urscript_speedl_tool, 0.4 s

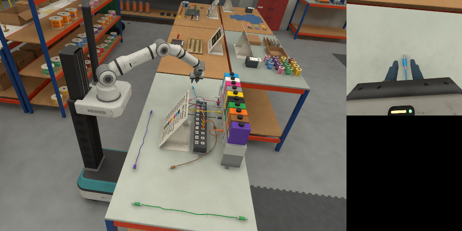R 246 987 1726, -6 87 49, 99 0 11, 30. Base. Camera 1066, 4 62 78, 100 -7 0

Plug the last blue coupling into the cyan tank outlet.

speedl(in_tool([-0.022, -0.003, 0.056, 0.01, 0.01, -0.03]), a=5)
rq_move(185)
set_base([0.000, 0.000, 0.000])
